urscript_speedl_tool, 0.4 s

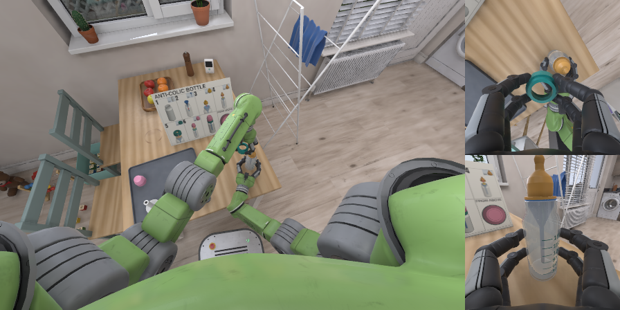R 96 799 408, 30 6 95, 95 0 -30, 50, tips 18 -33 146, 18 32 146, -18 32 146, -18 -33 146. L 47 658 407, -1 100 0, 93 1 -37, 32, tips 20 23 145, 18 -25 146, -18 -24 146, -18 23 145. Base. Camera 1612, 0 87 49, 100 0 0

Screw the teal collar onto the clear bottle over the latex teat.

speedl(in_tool([0.000, 0.002, 0.001, 0.00, 0.00, 0.00]), a=5) # right
rq_move(184) # right
set_thumb([0.000, 0.000, 0.000]) # right
set_index([0.000, 0.000, 0.000]) # right
set_middle([0.000, 0.000, 0.000]) # right
set_ring([0.000, 0.000, 0.000]) # right
speedl(in_tool([0.045, 0.095, 0.005, 0.00, -0.01, -0.39]), a=5) # left
rq_move(219) # left
set_thumb([0.000, 0.000, 0.000]) # left
set_index([0.000, 0.000, 0.000]) # left
set_middle([0.003, 0.001, -0.001]) # left
set_ring([0.003, -0.001, 0.002]) # left
set_base([0.000, 0.000, 0.000])
